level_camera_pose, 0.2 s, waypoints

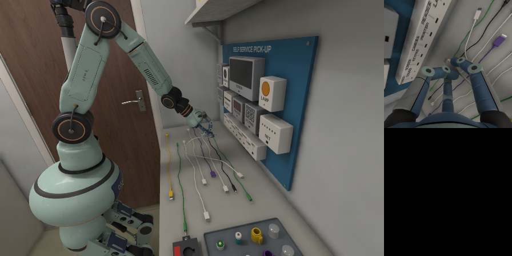R 59 379 755, 66 75 3, -74 65 -14, 14, tips 0 14 126, 13 7 149, -13 7 149. Base. Camera 539, -4 42 91, 100 9 0
R515595439566575503426565486014t500500500i500500500m500500500 B500500500

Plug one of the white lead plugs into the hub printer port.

R523596436575567499433574495001t500500499i486499494m514498494
